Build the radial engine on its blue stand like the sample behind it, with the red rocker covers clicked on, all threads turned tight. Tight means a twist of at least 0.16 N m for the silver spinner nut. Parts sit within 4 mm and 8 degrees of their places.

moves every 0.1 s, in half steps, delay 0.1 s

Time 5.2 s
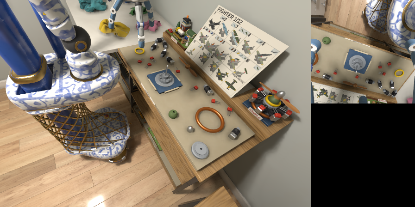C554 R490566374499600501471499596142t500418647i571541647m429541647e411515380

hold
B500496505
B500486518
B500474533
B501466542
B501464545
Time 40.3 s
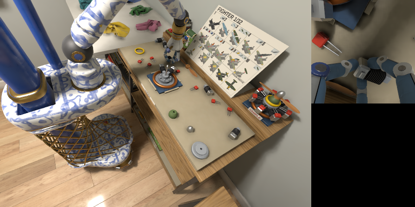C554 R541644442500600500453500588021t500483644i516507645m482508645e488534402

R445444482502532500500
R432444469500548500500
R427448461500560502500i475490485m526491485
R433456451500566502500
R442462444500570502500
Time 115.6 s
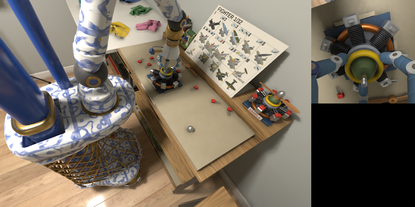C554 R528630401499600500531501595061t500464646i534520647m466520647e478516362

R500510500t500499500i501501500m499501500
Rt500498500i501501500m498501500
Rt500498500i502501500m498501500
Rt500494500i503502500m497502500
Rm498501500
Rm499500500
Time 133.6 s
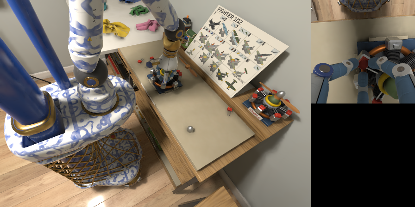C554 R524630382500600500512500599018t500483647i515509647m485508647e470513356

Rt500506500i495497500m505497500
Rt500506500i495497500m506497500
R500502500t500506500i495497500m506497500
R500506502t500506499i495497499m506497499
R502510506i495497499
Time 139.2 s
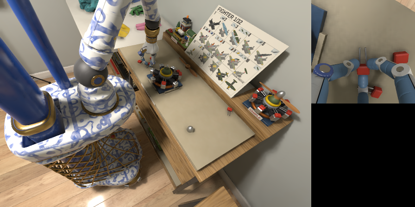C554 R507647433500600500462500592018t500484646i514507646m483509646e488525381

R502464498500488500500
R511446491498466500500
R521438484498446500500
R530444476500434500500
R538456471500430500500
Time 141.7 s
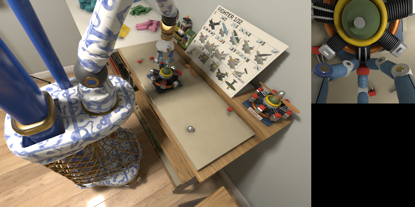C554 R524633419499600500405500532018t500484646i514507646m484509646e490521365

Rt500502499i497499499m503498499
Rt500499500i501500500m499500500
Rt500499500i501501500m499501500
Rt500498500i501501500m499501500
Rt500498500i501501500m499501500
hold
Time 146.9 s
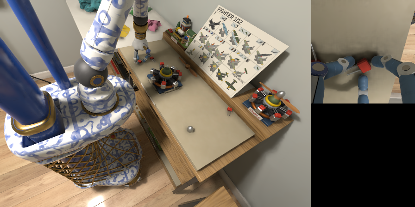C554 R492647439499600500400499500032t500476647i521512647m479512647e490526382

Rt500506500i495497500m505497500
R502504500t500505500i495497500m505497500
Ri494497500
Rt500503499i495497498m503498499
Rt500506497i491494496m507496496
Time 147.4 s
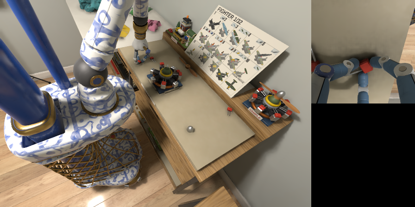C554 R492647439499600499400499500021t500484647i518511648m485509647e490526382

R502504502t500508496i487492494m511494494
R502502502t500508496
Ri488493494
R500498500
R500484498
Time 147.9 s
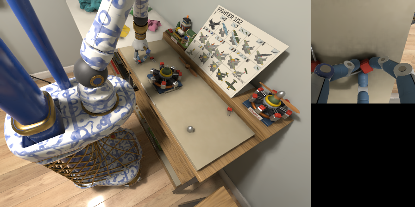C554 R492647439499600499400499500018t500485646i517510647m486508646e490526383

R502466494500504500500
R510450477500510500500
R517442457500516500500
R525444436500524500500
R532452422500530500500
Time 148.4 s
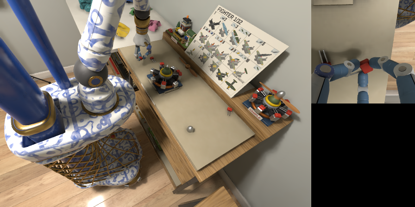C554 R495635433500600500400500509018t500485646i517510647m486508646e484520374

R534464416498536500500
R536474412498538500500
R537480410500536500500
R537486408500534500500
R536496412498528502500
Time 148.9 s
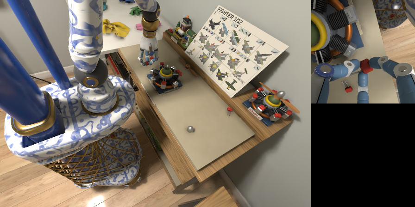C554 R504627409500600501409500542018t500485646i517510647m486508646e468513360

R534506422498522502500
R524512442498514500500
R515514461498508498500
R507508480
hold
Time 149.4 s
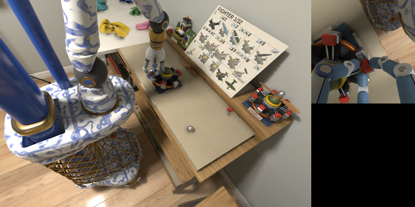C554 R511630393500600501417499555018t500485646i517510647m486508646e463512357

R500500500
hold
hold
R502500500500498500500
R504502500500496502500
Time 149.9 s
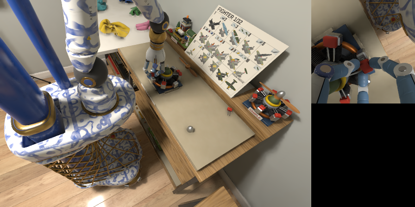C554 R511630393500600500416500555018t500485646i517510647m486508646e463512357

R506502500500494502500
R506504500500494500500
R504510500
R502514500
R502516500
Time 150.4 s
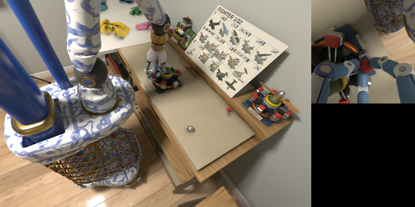C554 R512631393499600500414499552018t500485646i517510647m486508646e466512357

R500514500
R498508500
R500506500
hold
hold
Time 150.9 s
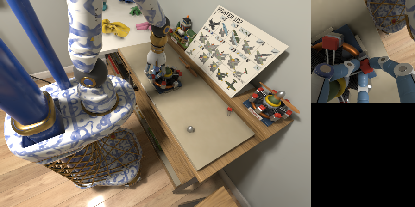C554 R512633393499600500414499552017t500486646i517510646m486508646e468513357

R500498500
R500490500
R500484500
R500484500
Rm510496495
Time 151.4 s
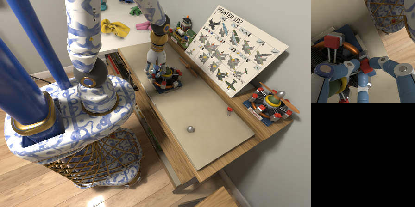C554 R512631393499600500414499552017t500486646i517510646m486507646e467512357

R500496500
hold
hold
R500508500500502500500
R500516502500506500500
R502516502
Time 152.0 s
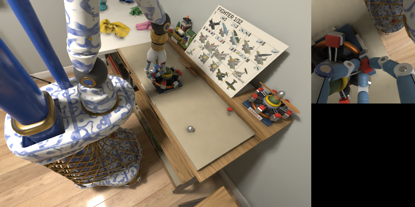C554 R512631393499600500415499552017t500486646i517510646m487508646e466512357

R500514500
hold
hold
hold
R500496500
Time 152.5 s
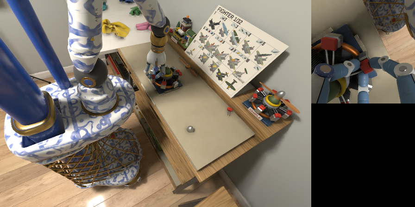C554 R512634393499600500416499554017t500486646i517510646m487508646e469513357

R500488500
R500484500
R500486500
R500492500
R500496500
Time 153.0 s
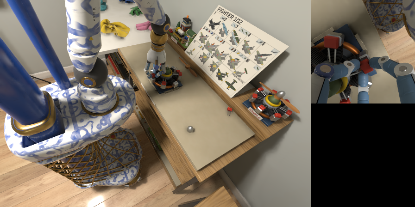C554 R512631393499600500416500554017t500486646i517510646m487508646e466512357

hold
hold
R502508502500504500500
R502514502500508500500
R500516502
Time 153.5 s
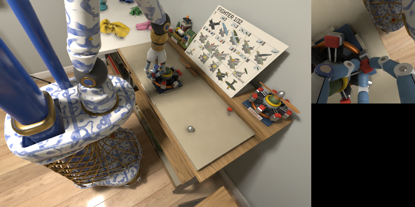C554 R512631393499600500416500555017t500486646i517510646m487508646e466512357

R498514500
hold
R500506500
hold
R500506500
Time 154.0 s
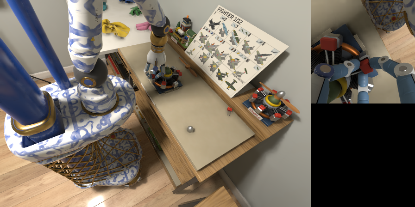C554 R512633393499600500418499557017t500486646i517510646m487508646e469513357

hold
hold
hold
R500498500
R500492500
R500488500
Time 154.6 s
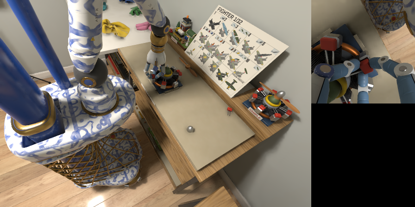C554 R512633393499600500418499557017t500486646i517510646m487508646e468513357

R500484500
hold
hold
hold
R500502500
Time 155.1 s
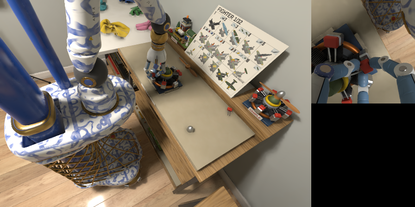C554 R512631393499600500418500557017t500486646i517510646m487508646e466512357

R500506498
R500508498
R500506500
R500504500
hold
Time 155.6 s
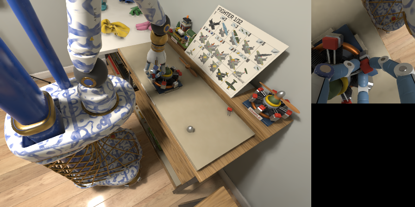C554 R512632393499600500418500557017t500486646i517510646m487508646e467512357

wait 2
R498500500
hold
R498502500
R500506498
R500506498
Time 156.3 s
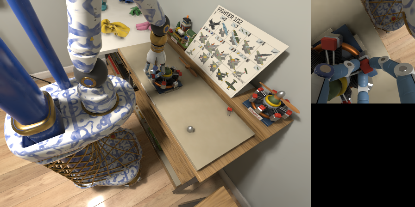C554 R512633393499600500418500557017t500486646i517510646m487508646e467513357

R500506500
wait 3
Rt500505498i490495496m507497497
Rt500502499i497498499m502499499
Rt500499500i501500500m499500500
Rt500499500i501501500m499501500
